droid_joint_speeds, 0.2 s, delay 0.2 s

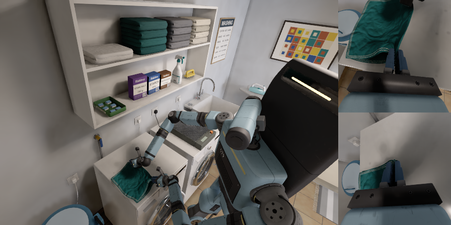R joints 63 42 -108 83 9 -67 -45, 664 -406 71, 66 -48 -58, -69 -69 -20, 7. L joints 45 -6 -101 73 -15 -55 -106, 487 -238 72, 73 -44 -52, -61 -77 -20, 7. Torso joints 507. Camera 528 571 1203, -11 -83 -55, -99 8 8

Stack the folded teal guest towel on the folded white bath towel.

[0.00, 0.00, 0.01, 0.00, 0.01, 0.00, -0.01, 0.94, 0.01, 0.00, 0.00, 0.01, 0.02, 0.00, -0.01, 0.95, 0.098]
